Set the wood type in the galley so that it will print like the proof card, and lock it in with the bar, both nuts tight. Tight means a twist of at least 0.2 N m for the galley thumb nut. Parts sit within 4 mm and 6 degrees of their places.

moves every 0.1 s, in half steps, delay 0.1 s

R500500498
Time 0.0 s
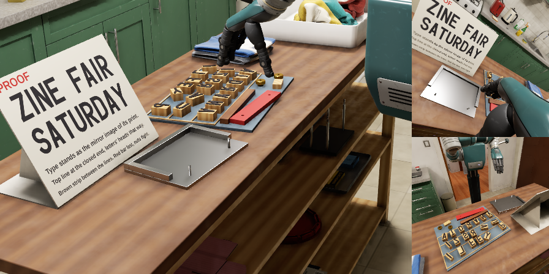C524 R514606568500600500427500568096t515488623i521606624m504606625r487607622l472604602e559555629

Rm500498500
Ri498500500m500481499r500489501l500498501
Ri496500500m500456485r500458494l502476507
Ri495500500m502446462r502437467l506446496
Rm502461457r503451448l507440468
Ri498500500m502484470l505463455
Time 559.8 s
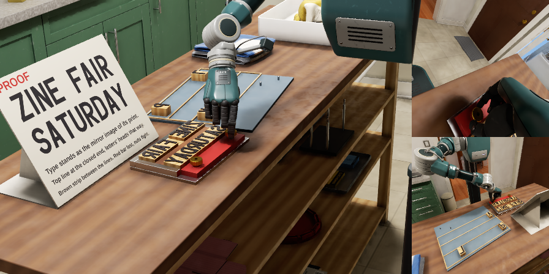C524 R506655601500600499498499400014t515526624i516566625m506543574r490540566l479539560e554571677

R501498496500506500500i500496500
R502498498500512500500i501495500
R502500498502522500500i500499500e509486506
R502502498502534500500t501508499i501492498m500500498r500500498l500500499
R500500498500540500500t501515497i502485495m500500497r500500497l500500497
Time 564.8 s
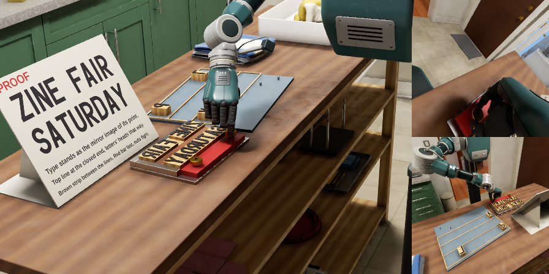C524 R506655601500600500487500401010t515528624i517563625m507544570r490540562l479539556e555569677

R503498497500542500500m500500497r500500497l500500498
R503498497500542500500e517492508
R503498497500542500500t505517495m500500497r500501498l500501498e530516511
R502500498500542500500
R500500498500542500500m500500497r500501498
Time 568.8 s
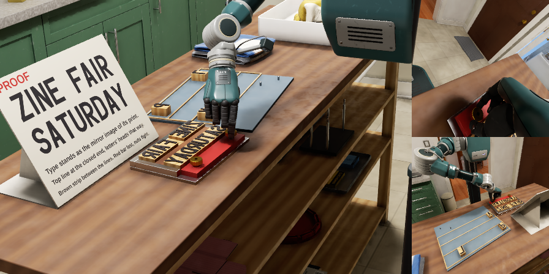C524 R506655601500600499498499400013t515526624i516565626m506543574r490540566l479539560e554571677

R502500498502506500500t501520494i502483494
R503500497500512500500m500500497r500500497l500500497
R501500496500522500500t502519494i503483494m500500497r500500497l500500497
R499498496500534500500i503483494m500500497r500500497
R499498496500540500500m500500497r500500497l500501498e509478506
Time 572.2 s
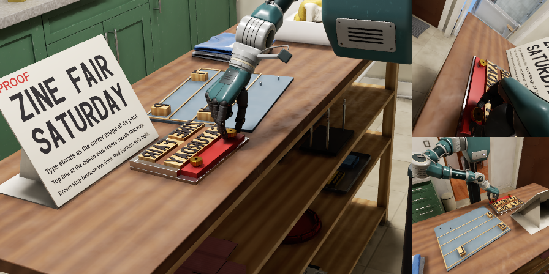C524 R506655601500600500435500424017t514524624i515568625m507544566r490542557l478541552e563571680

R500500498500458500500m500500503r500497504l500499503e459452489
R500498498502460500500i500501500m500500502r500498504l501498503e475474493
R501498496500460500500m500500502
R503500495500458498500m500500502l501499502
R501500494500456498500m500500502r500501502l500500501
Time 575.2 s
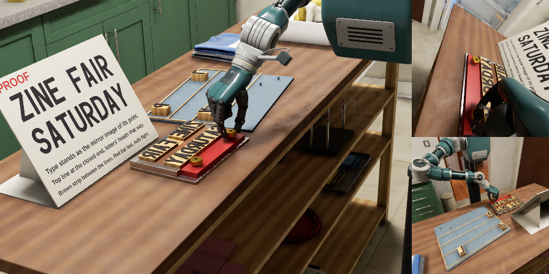C524 R506655601500600500416500446010t514528624i515562625m507544563r490541557l478541551e571585680

R503500497500518500500r500501499
hold
hold
R503500497500502498500
hold
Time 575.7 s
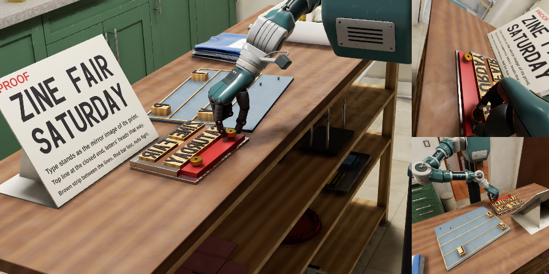C524 R506655601500600499410499456011t514528624i515562625m507545563r490542556l478541551e572587679

R503498497500500500500
Rt502509498i502490497
R505500497t500501500i500500501
R505500497500498498500t500499500i500501500
R503500497500492500500t500498500i500501499
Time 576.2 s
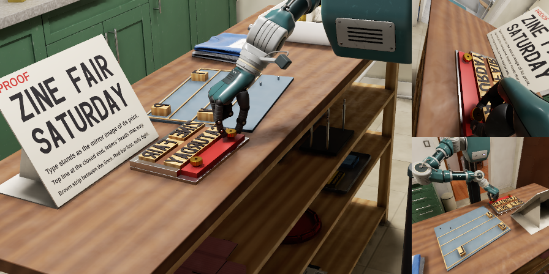C524 R506655601500600499410499456012t514527624i515565626m507545563r490542556l478541551e572587679

R501500496502482500500t500497500i500500499
R500500498502470500500t500497500i500501500
R500500498500462500500i500502500e480454508
R500500498500458500500t500499500i500502500
R500500498500458500500
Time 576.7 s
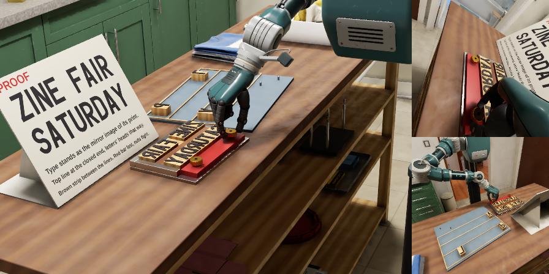C524 R506655601500600500422500437017t514524624i515567626m507545563r490542556l478541551e568579680

R500500498500458498500t501500500i500502500m500499504r500498502l500499502
R500500498500458498500i500502500m500499506r500498506l501498505
R501498496500458500500m499500507l500499504
R501498496500458500500m499500506e463458490
R500500498500458500500m500500505r500500502l500500502e481488494
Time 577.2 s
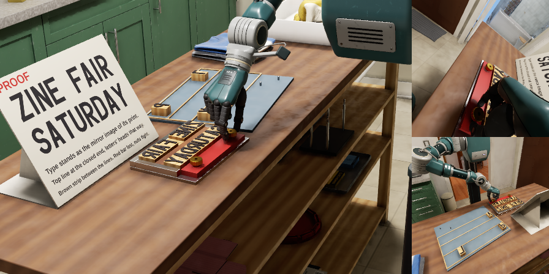C524 R506655601500600500450500414018t514524624i515570626m506544569r490540562l478540555e558566679

R503500497500458500500r500500502
R503498495500458500500m500500502r500500502
R501498494500458500500r500500502l500500502
R501500496500460500500m500500501r500500502
R500500498500466500500i500498499r500500502l501499502
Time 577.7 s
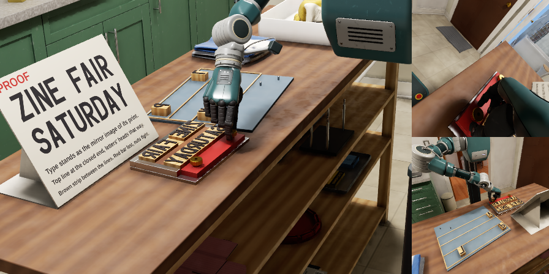C524 R506655601500600500483500401018t514524624i515570626m506543574r490540565l478540558e556569677

R501500496500478500500t501505500i501493499m500500499r500501500
R501500496500488500500t501501501i500498500m500500501r500500501
R503500497500494500500t500503501i499497501m500500501
Rt500498500i499497500
R500500498i500495500
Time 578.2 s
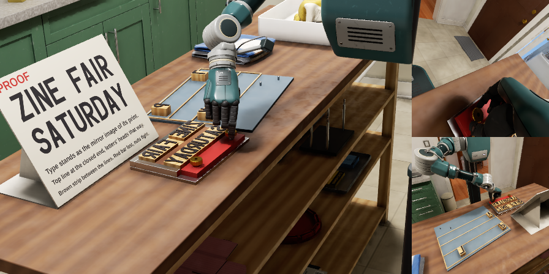C524 R506655601500600500498500400014t515526625i515566626m507543574r490540566l479539559e554571677

R500500498500504500500i501494500
R498500498500508500500t500502500i500499500
R500500500500516500500t501510498i501492497m500500498r500500498l500500499
R500498500500530500500t501517496i502485494m500500497r500500497l500500498e511482506
R502498498500538500500t502520494i503481493m500500497r500500497l501500497
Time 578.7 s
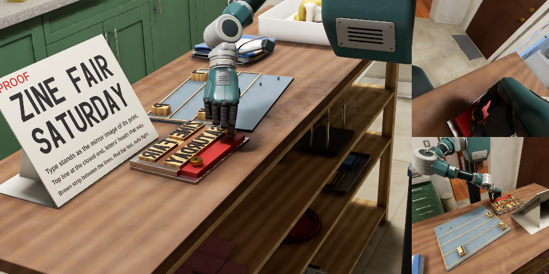C524 R506655601500600499490499400011t515527624i515563625m507543573r490540565l479539559e556570678

R500498498502542500500m500500497r500500497
R502498498502542500500i504481493m500500497r500500497l501500497
R502498498500542500500t503518495m500500497r500500497
R503498497500542500500i503481493m500500497r500500497l500500498
R505498497500542500500i501480493m500500497r500500497l500500498
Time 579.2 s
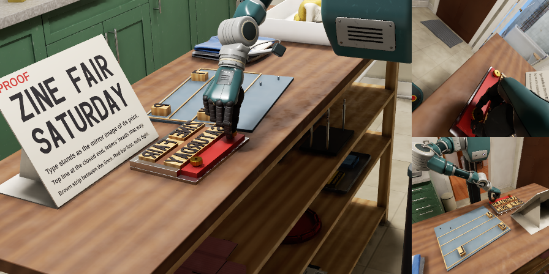C524 R506655601500600499456500410010t513528624i518563625m507544569r490540561l480539555e558566679

R503500497500542500500
R503500497500544500500t505518495m500500497r500501498l500501498
R502498498502544500500
R502498498502544500500
R502498498502542500500t504517495i503480493m500501498r499501499l500501499
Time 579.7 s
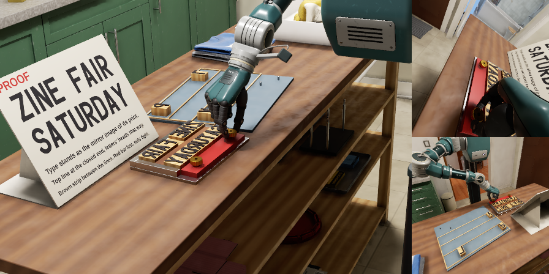C524 R506655601500600500427500432010t514529624i515563626m507544564r490541558l479540552e568578680

R503500497500540500500
R503500497500532500500
R503498497500524500500i504479492r500502499l500501500
R501500496502514498500
hold
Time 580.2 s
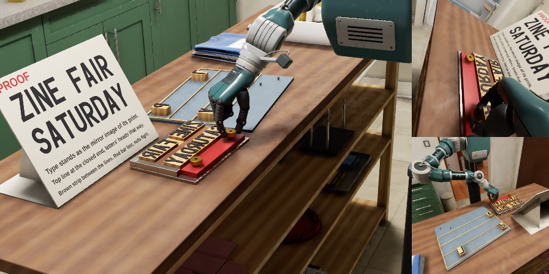C524 R506655601500600499411499455010t515529624i516563626m507545563r490542556l478541551e572586679

hold
R503498497500500500500
Ri502481493
Rt502513496i501485495
Rt501505499i501495499
Rt500499500i501500500
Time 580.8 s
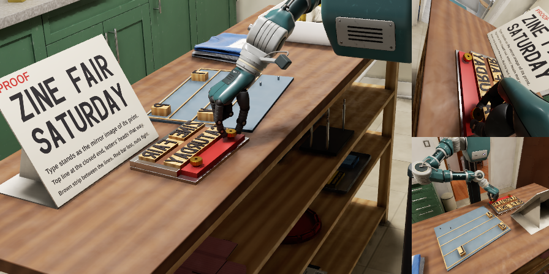C524 R506655601500600500410500456011t515528624i515563625m507545563r490543556l478542551e571586679

R503500497500496500500t500499500i501501500
R503500497500488500500t500498500i500501500
R500500498500476500500t500498500i500502500
R500498498500464500500t500496500i500503500e484456509
R500500498500460500500t501498500i501503499
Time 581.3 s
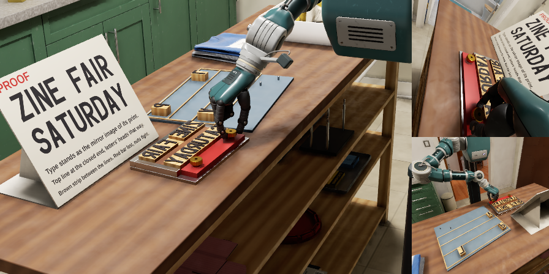C524 R506655601500600499416500446015t515525624i516566626m507545563r490543556l478542551e570582680

R501500496500458500500t500499500i500503499m500499504r500498502l500499502
R500500498500458500500i499502500m500499506r500499504l500499503
R500498498500458500500m500500506r500497505l501497504
R500500498500458500500m499500506r500499506l501499505
R500500498502458500500m499500505e455448488
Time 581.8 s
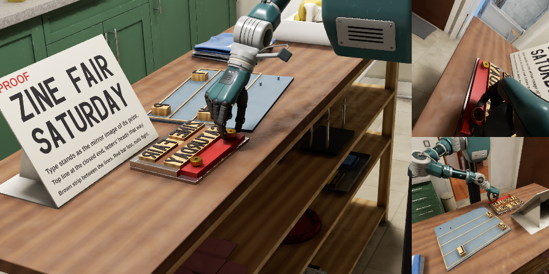C524 R506655601500600499440500420018t515524624i515570626m507544569r490540561l479539555e561569680

R498500498502458500500m500499503r500501503l500500503e469470491
R501500496500458498500m500500502r500500502
R501500496498458500500r500500502l500500502
R501498494500458500500
R503500495500458500500
